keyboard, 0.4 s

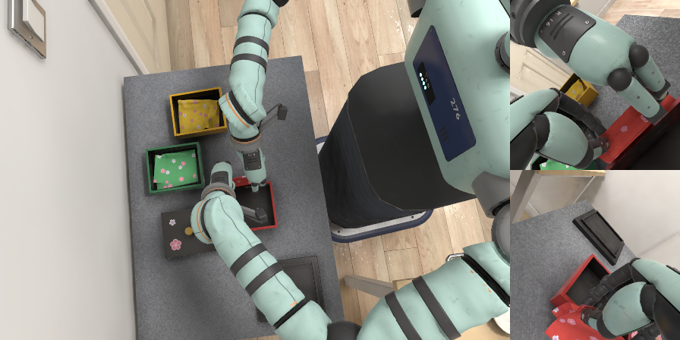R -9 854 170, 0 100 0, 13 0 -99, 0, tips 12 37 102, 18 46 104, 4 48 104. L -76 848 156, -1 100 0, 13 0 -99, 0, tips 14 -37 102, 18 -48 104, 4 -46 104. Base. Camera 918, -2 98 21, 100 2 0

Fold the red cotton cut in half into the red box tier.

R> f8 s20 L> f8 s18
